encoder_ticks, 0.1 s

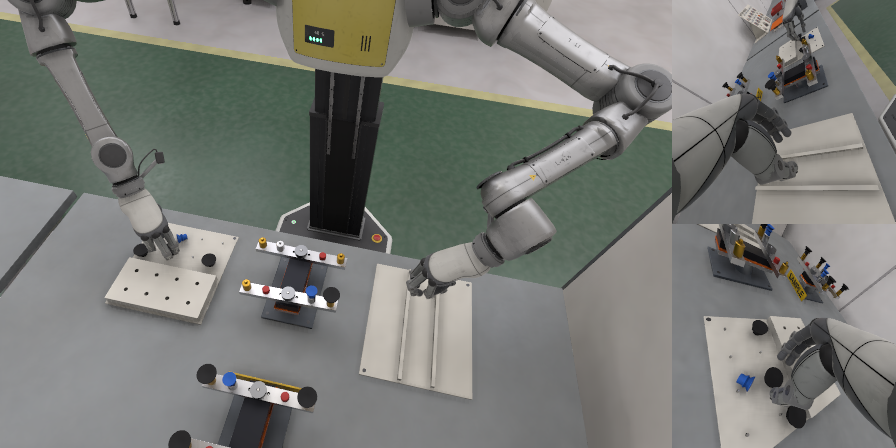R joints 56 76 -108 103 -19 -2 92, 522 -326 52, 0 0 -100, 71 71 0, 44, tips 14 20 134, 26 80 135, 7 81 135, -11 44 71. L joints 36 74 -54 117 88 -43 -27, 540 294 134, 0 0 -100, -37 93 0, 40, tips 14 -23 134, 26 -79 135, 7 -79 135, -11 -43 71. Torso joints 883. Base. Camera 968 138 860, -59 -8 -80, -20 98 5
2688,2917,822,3215,1835,2028,3096,44,14,20,134,26,80,135,7,81,135,-11,44,71,2460,2889,1429,3376,3045,1558,1745,40,14,-23,134,26,-79,135,7,-79,135,-11,-43,71,883,0,0,2048

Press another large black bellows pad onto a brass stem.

2654,2902,849,3196,1833,2027,3085,44,14,21,134,26,80,135,7,81,135,-11,44,71,2460,2889,1429,3376,3045,1558,1745,40,14,-23,134,26,-79,135,7,-79,135,-11,-43,71,883,0,0,2048
